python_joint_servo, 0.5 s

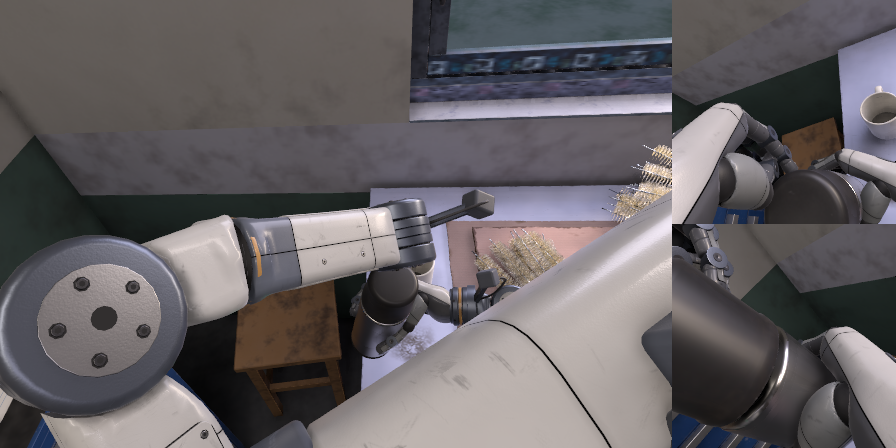R joints -32 29 3 126 92 -28 13, 350 -92 211, 21 95 -22, 98 -21 2, 54, tips -4 3 122, 23 69 124, 5 75 125, -11 84 122, -24 96 106. L joints 135 -1 -111 112 86 -56 100, 352 -122 327, 0 -2 -100, -95 32 0, 0, tips 9 -65 109, 20 -51 121, 4 -62 125, -12 -64 120, -28 -58 110. Torso joints 608. Camera 80 116 830, 56 -37 -74, -64 -76 -10
right.servo_j([-0.558, 0.499, 0.048, 2.202, 1.611, -0.482, 0.225])
right.gripper.move(0.054)
right.move_thumb(-0.004, 0.003, 0.122)
right.move_index(0.023, 0.069, 0.124)
right.move_middle(0.005, 0.075, 0.125)
right.move_ring(-0.011, 0.084, 0.122)
right.move_little(-0.024, 0.096, 0.106)
left.servo_j([2.354, -0.025, -1.935, 1.957, 1.495, -0.977, 1.742])
left.gripper.move(0.000)
left.move_thumb(0.009, -0.065, 0.109)
left.move_index(0.020, -0.051, 0.121)
left.move_middle(0.004, -0.062, 0.125)
left.move_ring(-0.012, -0.064, 0.120)
left.move_little(-0.028, -0.058, 0.110)
torso.move(0.608)

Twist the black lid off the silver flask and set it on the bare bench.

right.servo_j([-0.595, 0.403, 0.055, 2.305, 1.146, -0.476, 0.574])
right.gripper.move(0.039)
right.move_thumb(0.015, 0.048, 0.121)
right.move_index(0.021, 0.051, 0.119)
right.move_middle(0.004, 0.063, 0.121)
right.move_ring(-0.012, 0.077, 0.121)
right.move_little(-0.027, 0.085, 0.110)
left.servo_j([2.102, -0.221, -1.718, 1.724, 1.524, -1.626, 2.209])
left.move_thumb(0.019, -0.072, 0.106)
left.move_index(0.020, -0.034, 0.114)
left.move_middle(0.004, -0.044, 0.119)
left.move_ring(-0.012, -0.060, 0.119)
left.move_little(-0.028, -0.054, 0.110)
